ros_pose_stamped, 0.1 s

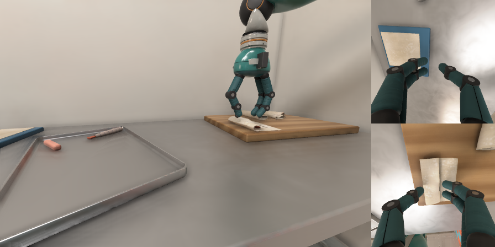R 495 -302 910, 0 -1 -100, -10 -99 1, 36, tips 0 -27 145, 12 26 147, -12 26 147. L 507 308 936, 19 0 -98, -98 1 -19, 21, tips 0 20 145, 12 -19 146, -12 -18 147. Base. Head -18 12. Camera 184 -29 957, 93 -30 -21, -31 -95 0
right_pose: {position: {x: 0.4955, y: -0.3016, z: 0.9102}, orientation: {x: 0.999, y: -0.050, z: 0.000, w: 0.006}}
right_gripper: {position: 0.0360}
right_thumb: {thumb_x: 0.0000, thumb_y: -0.0271, thumb_z: 0.1454}
right_index: {index_x: 0.0115, index_y: 0.0260, index_z: 0.1467}
right_middle: {middle_x: -0.0115, middle_y: 0.0259, middle_z: 0.1469}
left_pose: {position: {x: 0.5070, y: 0.3082, z: 0.9357}, orientation: {x: -0.701, y: 0.707, z: -0.070, w: 0.067}}
left_gripper: {position: 0.0210}
left_thumb: {thumb_x: 0.0000, thumb_y: 0.0196, thumb_z: 0.1453}
left_index: {index_x: 0.0115, index_y: -0.0187, index_z: 0.1464}
left_middle: {middle_x: -0.0115, middle_y: -0.0183, middle_z: 0.1465}
base: {forward: 0.0000, left: 0.0000, turn_left: 0.000}
head: {pan: -0.313, tilt: 0.209}

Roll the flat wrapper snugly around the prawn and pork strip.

right_pose: {position: {x: 0.4957, y: -0.2960, z: 0.9044}, orientation: {x: 0.999, y: -0.050, z: 0.002, w: 0.013}}
right_gripper: {position: 0.0363}
right_thumb: {thumb_x: 0.0000, thumb_y: -0.0272, thumb_z: 0.1454}
right_index: {index_x: 0.0115, index_y: 0.0256, index_z: 0.1466}
right_middle: {middle_x: -0.0115, middle_y: 0.0256, middle_z: 0.1468}
left_pose: {position: {x: 0.5068, y: 0.3084, z: 0.9357}, orientation: {x: -0.701, y: 0.707, z: -0.070, w: 0.067}}
left_gripper: {position: 0.0218}
left_thumb: {thumb_x: 0.0000, thumb_y: 0.0197, thumb_z: 0.1453}
left_index: {index_x: 0.0115, index_y: -0.0191, index_z: 0.1463}
left_middle: {middle_x: -0.0115, middle_y: -0.0184, middle_z: 0.1465}
base: {forward: 0.0001, left: -0.0001, turn_left: 0.000}
